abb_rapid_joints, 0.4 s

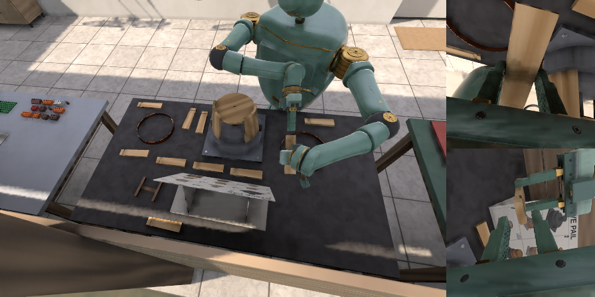R joints 107 -8 -92 111 68 -96 29, 417 200 262, 66 50 -56, 46 32 83, 30. L joints 101 46 -88 77 -108 134 23, 490 256 208, -46 -32 -83, 59 -80 -3, 40. Torso joints 268. Base. Camera 946 356 943, -37 -38 -85, -64 76 -6
T_ROB_R: MoveAbsJ [107.5,-7.8,-91.8,110.6,68.3,-95.5,29.2], vmax, fine, tool0;
T_ROB_R: g_MoveTo 29.6;
T_ROB_L: MoveAbsJ [101.1,45.7,-88.1,76.7,-107.6,133.6,23.5], vmax, fine, tool0;
T_ROB_L: g_MoveTo 39.8;
Set_torso [267.9];
Set_base [0.0,0.0,0.0];

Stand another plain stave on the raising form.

T_ROB_R: MoveAbsJ [106.9,-7.9,-92.1,109.6,67.4,-94.4,28.2], vmax, fine, tool0;
T_ROB_L: MoveAbsJ [101.0,45.7,-88.2,76.6,-107.6,133.6,23.3], vmax, fine, tool0;
T_ROB_L: g_MoveTo 28.8;
